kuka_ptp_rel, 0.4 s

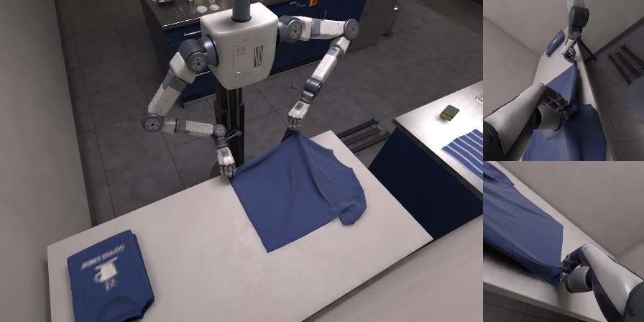R joints -4 46 -72 112 -49 -70 105, 305 -193 45, 30 -5 -95, 94 -14 31, 0, tips 15 49 121, 24 57 126, 3 56 125, -12 51 122, -28 53 109. L joints 16 79 -71 135 36 -19 -9, 276 188 177, 20 -7 -98, -25 96 -11, 0, tips 19 -50 121, 25 -60 127, 4 -53 124, -13 -50 122, -27 -52 109. Torso joints 889. Base. Camera 996 -490 1183, -52 27 -81, 46 89 0

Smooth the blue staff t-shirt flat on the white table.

R: PTP_REL {A1 -0.43, A2 -0.06, A3 -1.91, A4 -0.67, A5 -2.84, A6 -1.15, A7 2.27}
L: PTP_REL {A1 -12.12, A2 -0.30, A3 6.88, A4 1.15, A5 -19.43, A6 0.22, A7 18.01}
